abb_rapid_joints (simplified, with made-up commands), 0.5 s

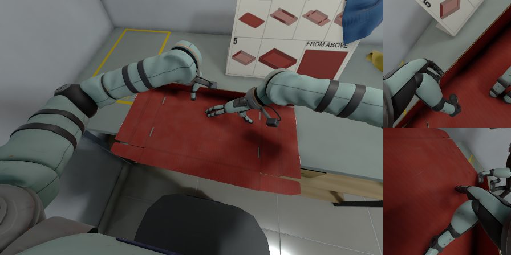R joints 81 53 -75 104 107 -53 -12, 483 -42 775, 1 -1 -100, 4 100 -1, 81, tips 13 -32 88, 20 117 86, 3 127 88. L joints 71 43 -51 109 80 -112 103, 546 91 821, -12 0 -99, -99 3 12, 28, tips 13 -12 91, 13 -70 91, 3 -36 52. Torso joints 148. Base. Head 12 48. Camera 195 16 1238, 44 14 -89, 20 -98 -5
T_ROB_R: MoveAbsJ [81.3,52.6,-75.1,103.9,107.0,-53.4,-11.8], v10, fine, tool0;
T_ROB_R: g_MoveTo 80.6;
T_ROB_R: Set_thumb [13.1,-31.9,88.5];
T_ROB_R: Set_index [20.1,116.6,86.2];
T_ROB_R: Set_middle [3.0,126.5,87.6];
T_ROB_L: MoveAbsJ [70.8,43.0,-50.6,108.5,80.2,-112.3,103.2], v10, fine, tool0;
T_ROB_L: g_MoveTo 28.3;
T_ROB_L: Set_thumb [13.1,-11.8,90.7];
T_ROB_L: Set_index [12.9,-69.8,91.2];
T_ROB_L: Set_middle [3.3,-35.5,52.2];
Set_torso [148.2];
Set_base [0.0,0.0,0.0];
Set_head [11.9,48.0];

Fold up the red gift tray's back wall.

T_ROB_R: MoveAbsJ [81.0,51.9,-75.9,102.9,106.3,-53.6,-11.3], v20, fine, tool0;
T_ROB_R: g_MoveTo 80.3;
T_ROB_R: Set_thumb [12.3,-30.9,89.2];
T_ROB_R: Set_index [19.5,115.4,87.8];
T_ROB_R: Set_middle [0.0,112.5,99.2];
T_ROB_L: MoveAbsJ [68.5,43.9,-51.8,112.4,78.6,-112.6,105.9], v50, fine, tool0;
T_ROB_L: g_MoveTo 26.7;
T_ROB_L: Set_thumb [13.1,-12.0,90.7];
T_ROB_L: Set_index [13.4,-67.2,91.0];
T_ROB_L: Set_middle [3.3,-35.6,52.2];
Set_torso [147.2];
Set_head [11.7,48.0];
